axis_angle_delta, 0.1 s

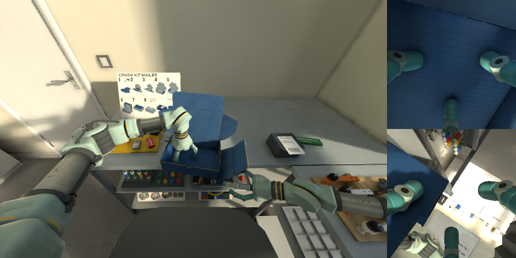R 356 -157 881, 38 81 -46, -92 36 -12, 65, tips 0 -42 147, 35 20 147, -35 20 147. L 504 49 867, -1 -1 -100, 84 54 -1, 68, tips 0 42 146, 36 -21 146, -37 -21 147. Base. Head 0 42. Camera 105 -3 1411, 74 0 -67, 0 -100 0

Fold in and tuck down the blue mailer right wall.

right position: 0.7 -0.5 -0.1; rotation: -0.33 -0.76 0.56 23.7; gripper: 6.9; thumb: 0.0 -0.2 -0.1; index: 0.2 0.1 0.0; middle: -0.2 0.1 0.0
left position: -0.2 0.4 -1.8; rotation: 0.64 -0.55 0.53 0.7; gripper: 8.4; thumb: 0.0 0.0 0.1; index: 1.9 -1.0 0.2; middle: -0.4 0.3 0.1
base: 0.0 0.0 0.0
